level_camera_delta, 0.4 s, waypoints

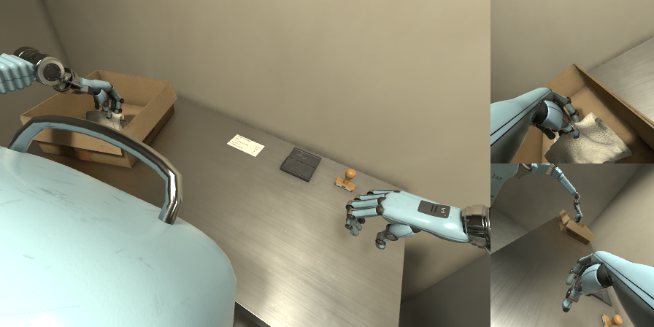R 298 419 255, 0 100 0, -76 0 65, 34, tips 16 64 127, 25 114 127, 7 114 127, -12 115 122, -28 117 106. L -406 438 670, 0 99 -11, -16 -11 -98, 0, tips 16 -81 125, 25 -95 128, 6 -95 128, -11 -90 123, -28 -93 106. Camera 1462, 6 68 73, 100 -9 0

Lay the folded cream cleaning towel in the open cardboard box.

R500500500500500500501t500499500i500500500m500500500r500500500l500500500 L510557565501500500500t502491497i498506498m500504498r500500500l500500500
